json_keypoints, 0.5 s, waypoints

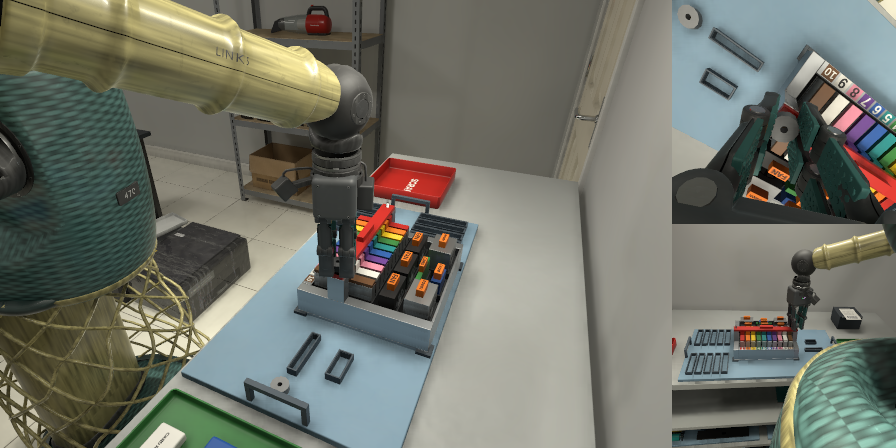R 658 -121 1015, 0 1 -100, -14 99 1, 20. Base. Camera 784 -605 1372, -22 83 -51, 97 25 -1
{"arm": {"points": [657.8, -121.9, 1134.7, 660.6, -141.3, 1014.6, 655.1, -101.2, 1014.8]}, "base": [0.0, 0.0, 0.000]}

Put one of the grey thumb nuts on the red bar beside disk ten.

{"arm": {"points": [657.3, -121.1, 1132.4, 651.7, -130.0, 1012.5, 662.5, -113.2, 1012.4]}, "base": [0.0, 0.1, 0.000]}
